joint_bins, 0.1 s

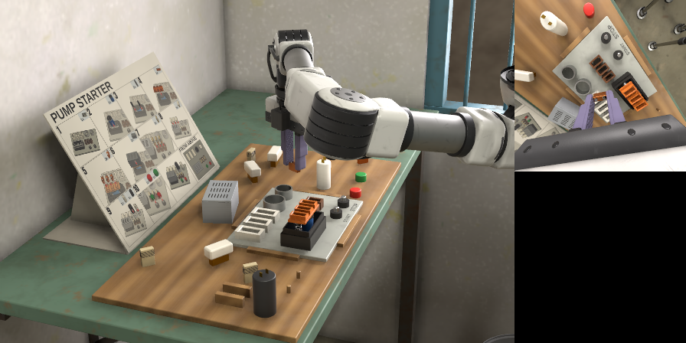R joints -58 103 84 113 76 90 52, 687 -4 139, 0 -1 -100, -95 31 0, 23. Torso joints 587. Camera -36 1311 791, 48 -78 -41, -86 -51 -3

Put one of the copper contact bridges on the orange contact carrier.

113 128 128 136 129 126 114 32 128
